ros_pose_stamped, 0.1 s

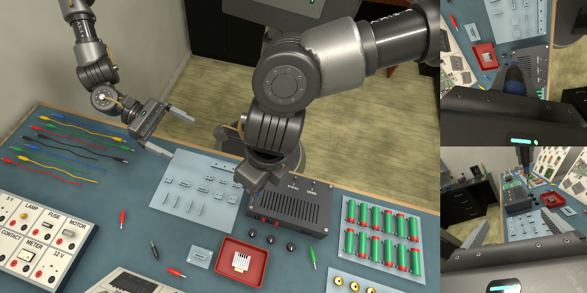R 513 -85 167, -11 96 -25, 99 12 0, 110. L 556 154 223, 0 0 -100, -98 21 0, 29. Base. Camera 777 200 719, -45 -28 -85, -50 86 -2
right_pose: {position: {x: 0.5127, y: -0.0853, z: 0.1674}, orientation: {x: -0.528, y: -0.590, z: -0.405, w: 0.457}}
right_gripper: {position: 0.1097}
left_pose: {position: {x: 0.5563, y: 0.1542, z: 0.2229}, orientation: {x: 0.630, y: -0.777, z: -0.001, w: 0.001}}
left_gripper: {position: 0.0292}
base: {forward: 0.0000, left: 0.0000, turn_left: 0.000}

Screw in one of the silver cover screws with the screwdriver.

right_pose: {position: {x: 0.5125, y: -0.0855, z: 0.1674}, orientation: {x: -0.527, y: -0.590, z: -0.405, w: 0.457}}
left_pose: {position: {x: 0.5565, y: 0.1541, z: 0.2238}, orientation: {x: 0.796, y: -0.605, z: -0.001, w: 0.001}}
left_gripper: {position: 0.0001}
